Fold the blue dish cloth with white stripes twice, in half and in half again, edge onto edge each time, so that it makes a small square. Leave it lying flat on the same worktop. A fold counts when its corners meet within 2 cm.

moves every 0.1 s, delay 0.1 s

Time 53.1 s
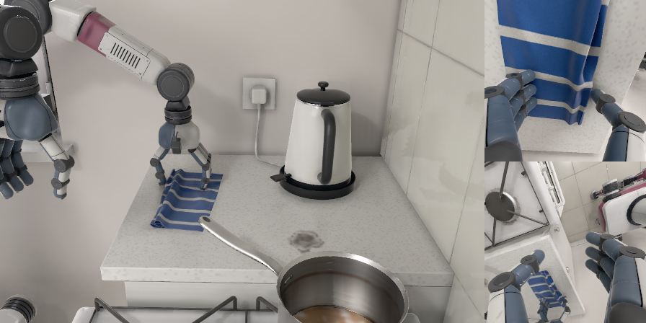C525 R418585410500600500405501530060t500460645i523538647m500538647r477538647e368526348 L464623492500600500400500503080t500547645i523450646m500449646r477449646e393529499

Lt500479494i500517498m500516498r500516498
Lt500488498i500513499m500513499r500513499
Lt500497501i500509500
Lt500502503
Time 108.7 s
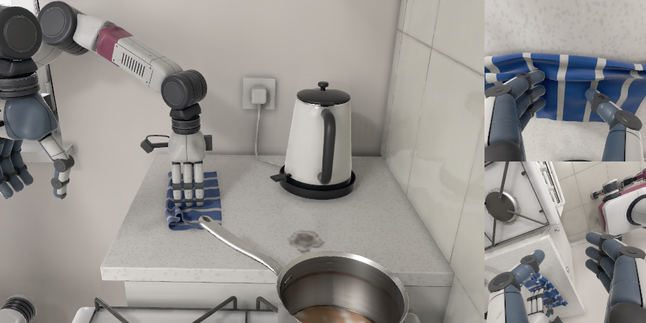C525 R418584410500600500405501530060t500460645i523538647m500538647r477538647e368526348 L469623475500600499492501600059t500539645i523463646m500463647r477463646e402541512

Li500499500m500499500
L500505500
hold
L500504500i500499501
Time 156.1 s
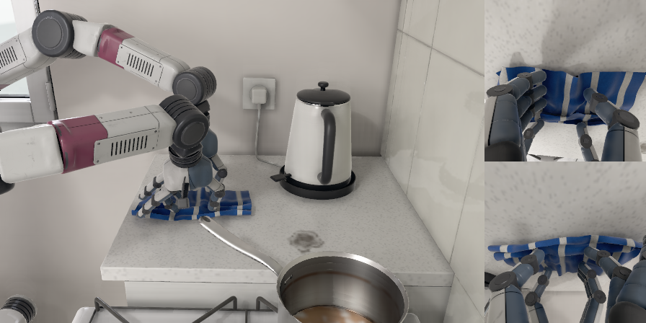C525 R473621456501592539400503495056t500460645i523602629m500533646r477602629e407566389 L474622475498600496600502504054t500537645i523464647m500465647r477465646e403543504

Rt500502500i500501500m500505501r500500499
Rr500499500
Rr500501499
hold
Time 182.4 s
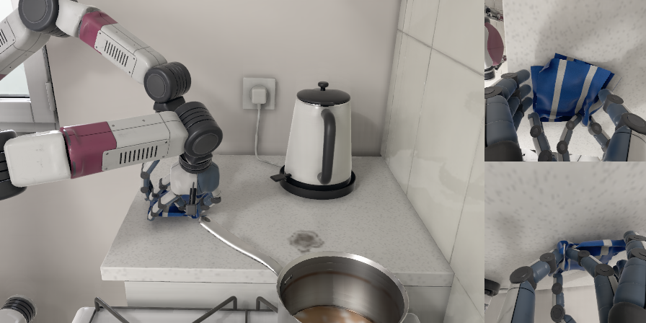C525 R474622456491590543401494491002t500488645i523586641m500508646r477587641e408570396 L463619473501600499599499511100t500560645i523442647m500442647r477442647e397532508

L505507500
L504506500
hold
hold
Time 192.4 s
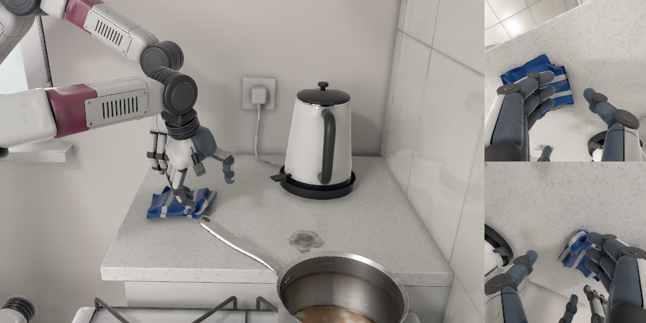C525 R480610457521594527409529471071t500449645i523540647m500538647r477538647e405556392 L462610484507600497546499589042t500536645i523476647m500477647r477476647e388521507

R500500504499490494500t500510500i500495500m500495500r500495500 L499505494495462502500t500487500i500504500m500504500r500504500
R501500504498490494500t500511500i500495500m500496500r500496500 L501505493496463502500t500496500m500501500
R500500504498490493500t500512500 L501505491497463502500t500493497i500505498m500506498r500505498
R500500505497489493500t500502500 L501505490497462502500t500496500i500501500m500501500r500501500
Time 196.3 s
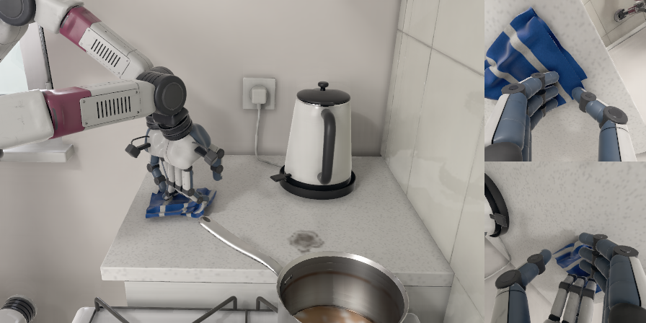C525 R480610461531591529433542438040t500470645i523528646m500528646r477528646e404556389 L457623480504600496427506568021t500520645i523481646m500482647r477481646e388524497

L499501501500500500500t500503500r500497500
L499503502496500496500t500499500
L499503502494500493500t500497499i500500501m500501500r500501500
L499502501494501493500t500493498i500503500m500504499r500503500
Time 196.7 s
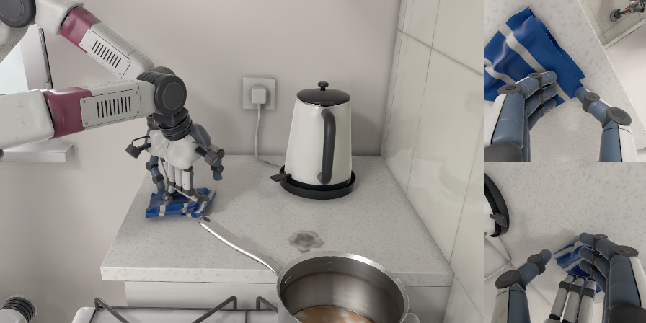C525 R480610461531591529434542438040t500470645i523528646m500528646r477528646e404555389 L457623481504600496426506567027t500524645i523478646m500479646r477479646e388523497

L500503500496500496500t500489497i500506499m500506499r500506499
L501503499498500499500t500489496i500506498m500506498
L500502499t500493498i500504499m500504499r500504499
Lt500499501m500502500r500502500
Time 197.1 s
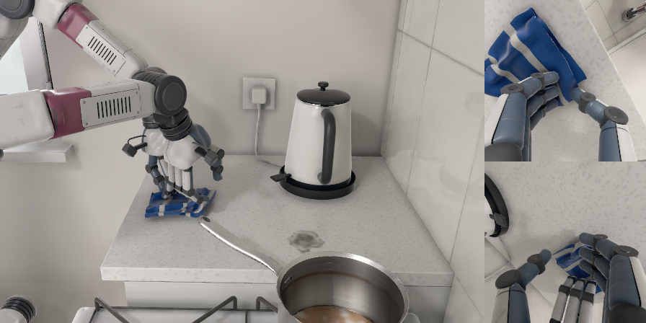C525 R480610461531591529433542438040t500470645i523528646m500528646r477528646e404556389 L457623481510599491427514567014t500515642i523483646m500484645r477483646e386521501

Lt500502502i500500501m500500501r500500501
Lt500503502
hold
R500502501 Lt500503501
R501507505
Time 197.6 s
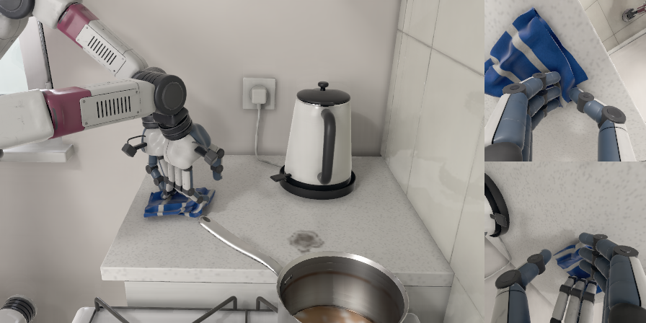C525 R480610461531591529434542438040t500470645i523528646m500528646r477528646e404555389 L456623481510599490427514567012t500515643i523484646m500485646r477484646e386521501

R501512508 Lt500503501
R502514509
R502513508500500499500
R501512507 Lt500503502m500499501
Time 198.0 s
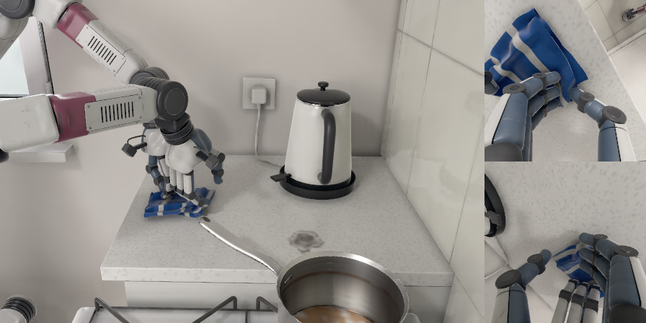C525 R481614463531591529434542438040t500470645i523528646m500528646r477528646e405558392 L456623481510599490427514567012t500515643i523484646m500485646r477484646e386521501

R501509505 L500500500
R501506502 L500497500i500499500
R501503500 L500494500
R500502499 L500491500m500501500
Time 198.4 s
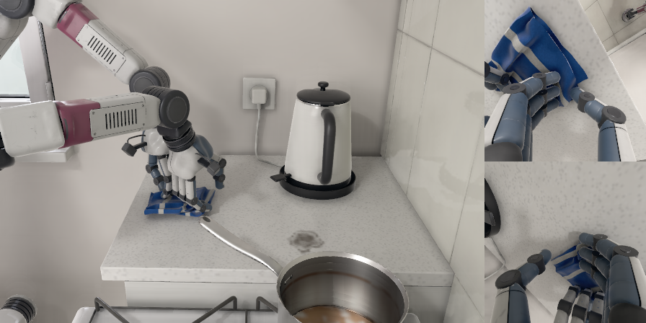C525 R481618466531590529434543438040t500470645i523528646m500528646r477528646e406560394 L456623481510599490427514567015t500517644i523484646m500484647r477484646e386521501

L500490500500499499500t500502500i500499500m500497500r500498500
L499492500499497498500t500504500i500497500m500495500r500495500
R500500500 L500502500500500500500t500504500
hold
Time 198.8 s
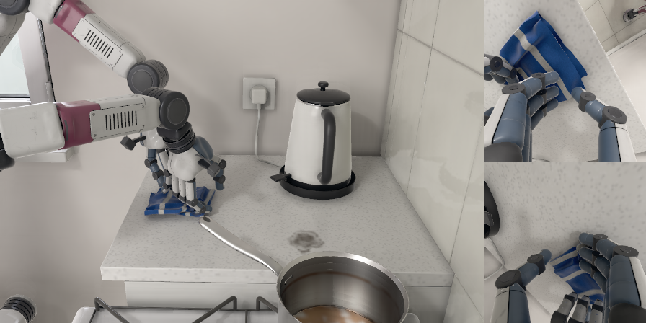C525 R481619465532590529434543438040t500470645i523528646m500528646r477528646e406560393 L456619481511599490427515566018t500519645i523483646m500483647r477483646e384518502

hold
hold
hold
hold
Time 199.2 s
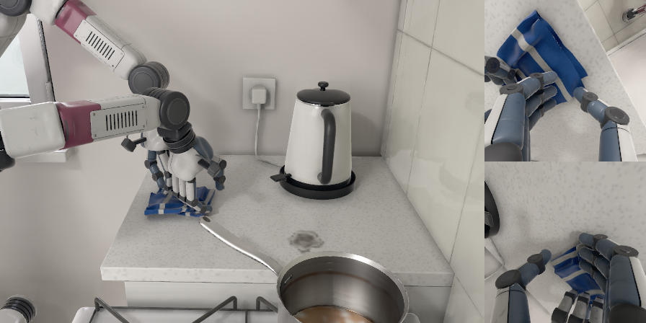C525 R481618465532590529434543438040t500470645i523528646m500528646r477528646e406560393 L456620481511599490427515567025t500522645i523480646m500480647r477479646e385519501

hold
hold
hold
R500501500 L498497499499497499500
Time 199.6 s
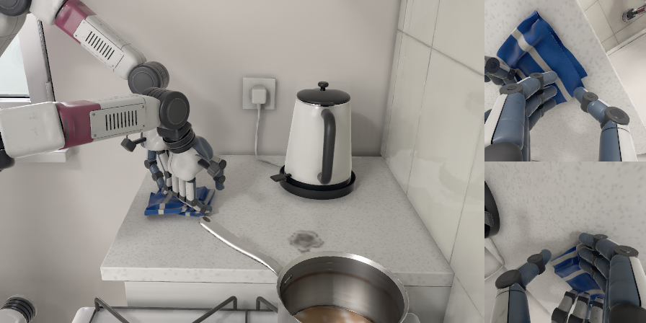C525 R481619465532590529434543438040t500470645i523528646m500528646r477528646e406560393 L456620481511599490427515567025t500522645i523480646m500480647r477479646e385519501

L496495499498494498500
R501501500 L494495498497492497500
R501501500 L494496498497490496500
R500502500500500501500 L494499497497488496500
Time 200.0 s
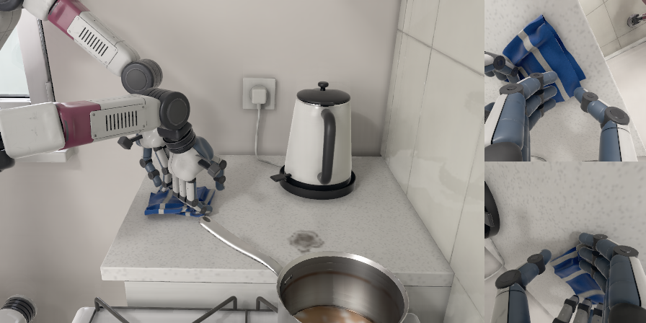C525 R481619465532590529434543438040t500470645i523528646m500528646r477528646e406560394 L455618480515598488422519559025t500522645i523480646m500480647r477479646e382517501

R500502500 L494501496498488497500
L494503496498489497500
R501501500 L496503497499492497500
Rm500500501 L498504498499495499500
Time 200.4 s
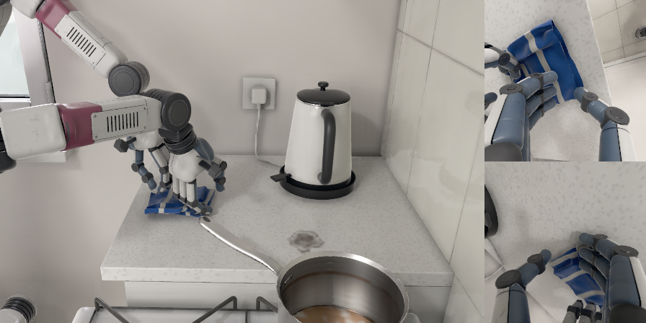C525 R481619465531591529434542438040t500470645i523528646m500528646r477528646e406561394 L452619479522597488414525545025t500522645i523480646m500480647r477479646e378514498

L499505499
L500506500500500500500
L500506500
L500505500
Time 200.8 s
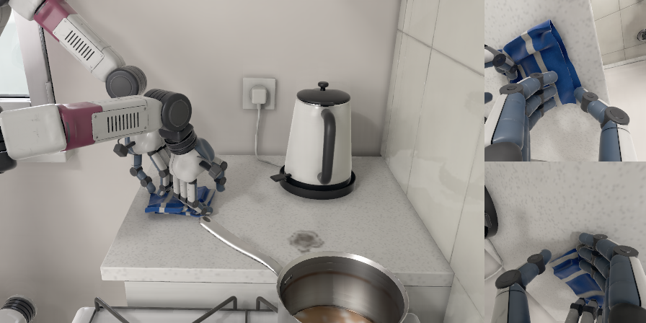C525 R482619465531591529434542438040t500470645i523528646m500528647r477528646e406561394 L452621478523597489413526543025t500522645i523480646m500480647r477479646e378514497

L500504500
hold
R500501500
Rm500500499 L501502500
hold
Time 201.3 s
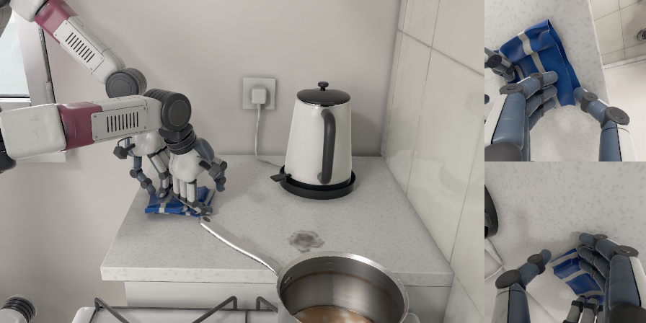C525 R481619465531591529434542438040t500470645i523528646m500528647r477528646e406561394 L452622478523597489413525543024t500521644i523480646m500480647r477479646e378515497

Lt500502501
Rm500501500
hold
R501501500
L502502501t500503501
R500501500
R500501500m500501501 L503501502
L504501502
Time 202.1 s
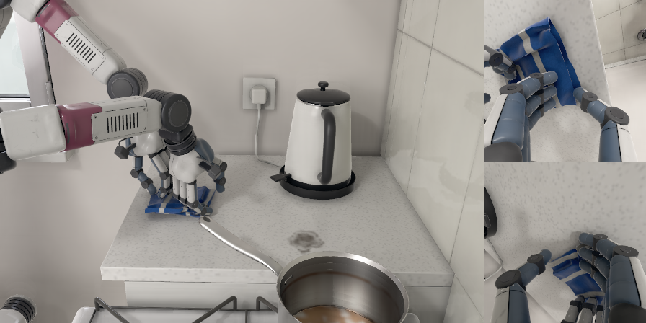C525 R481620465531591529434542438040t500470645i523528646m500528646r477528646e406561394 L452622479523597489413525543024t500521644i523480646m500480647r477479646e379515497

Rr500500501 L505502503
L505502503
Rm500502500 L505502503t500503502
L505502503
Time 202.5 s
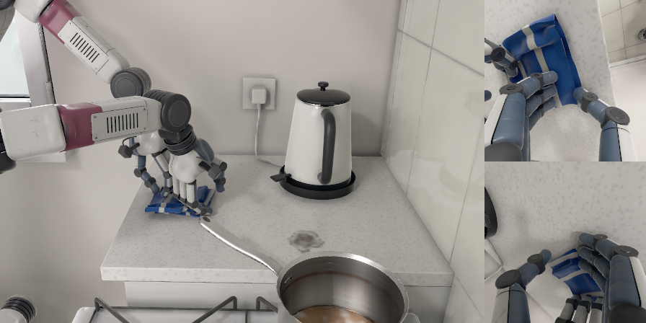C525 R481620465531591529434542438040t500470645i523528646m500528647r477528647e406561394 L454622480523597489413525543024t500522645i523480646m500480647r477479646e380516498

Rr500501500 L504502503
Lt500503501
hold
L501503501
hold
Lt500504501
L501502501
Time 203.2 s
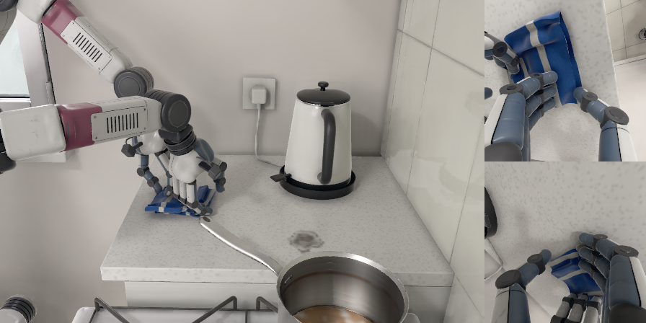C525 R481620465531591529434542438040t500470645i523528646m500528647r477528647e406561394 L455622480523597489413525543024t500522645i523480646m500480647r477479646e381516498

Rr500502500 L502502502
L504502503
L505502503
L505502503
L505502504
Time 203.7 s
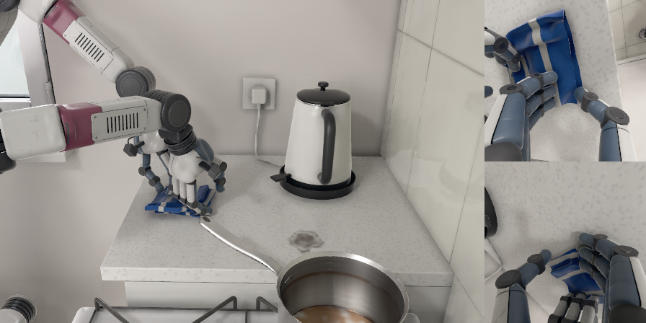C525 R481620465531591529434542438040t500470645i523528646m500528647r477528647e406561394 L456622481523597489413525543025t500522645i523480646m500480647r477479646e381517499

L505502504t500503500
L504502503
Rm500501500 L503502502
Rr500501500
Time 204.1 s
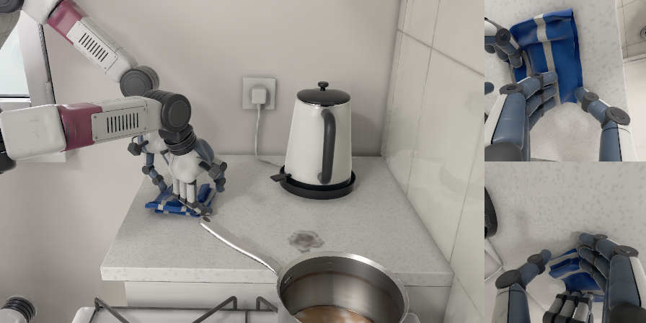C525 R481620465531591529434542438040t500470645i523528646m500528647r477528647e406561394 L458622482523597489413525543026t500523645i523480646m500480647r477479646e382517500

Lt500501501
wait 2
L500502500500501501500
L501502499501502501500
L501502499501503502500t500501501
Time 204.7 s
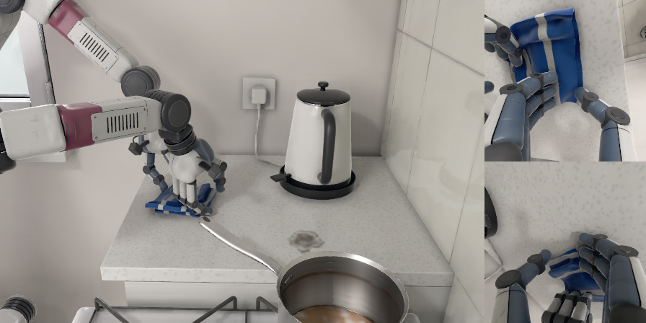C525 R481620465531591529434542438040t500470645i523528646m500528646r477528646e406561394 L458622483522597489413525543026t500523645i523480646m500480647r477479646e383518500

Rm500501501 L500502499501504502500
L501503499501504503500t500501500
L501503499502504503500t500501500
L501503499502504503500
